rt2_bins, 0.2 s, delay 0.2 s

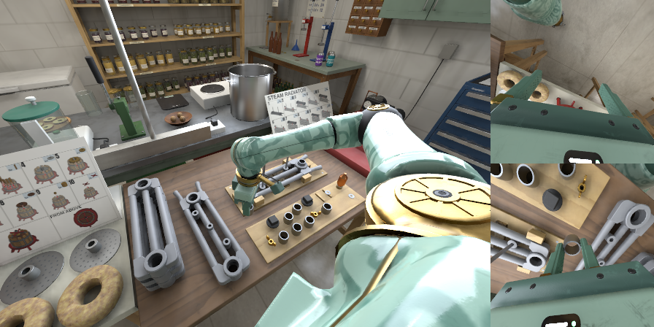R 382 -330 93, -1 1 -100, -43 90 1, 31. L 298 399 289, -1 -1 -100, -1 100 -1, 110. Base. Head -46 40. Camera 137 -61 580, 53 -55 -65, -72 -69 0

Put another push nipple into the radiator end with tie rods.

0 149 104 128 128 128 128 205 128 128 128 128 128 128 0 128 128 128 128 128
